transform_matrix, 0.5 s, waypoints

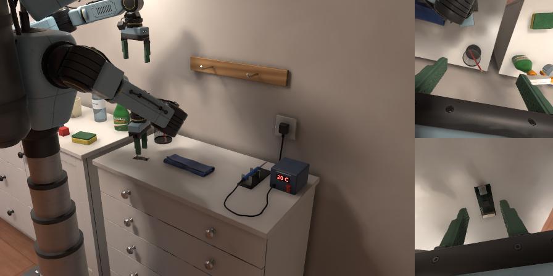R 398 -23 44, 0 0 -100, -93 -36 0, 50. L 484 64 390, 0 0 -100, 0 100 0, 110. Camera -545 -1043 673, 74 54 -39, 59 -81 1
right matrix: 0.358 -0.934 0.003 0.398 -0.934 -0.358 -0.003 -0.023 0.004 -0.002 -1.000 0.044; gripper: 0.050
left matrix: -1.000 -0.002 0.000 0.484 -0.002 1.000 0.000 0.064 0.000 0.000 -1.000 0.390; gripper: 0.110

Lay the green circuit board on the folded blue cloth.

right matrix: 0.357 -0.934 0.005 0.398 -0.934 -0.357 0.000 -0.021 0.002 -0.004 -1.000 0.025
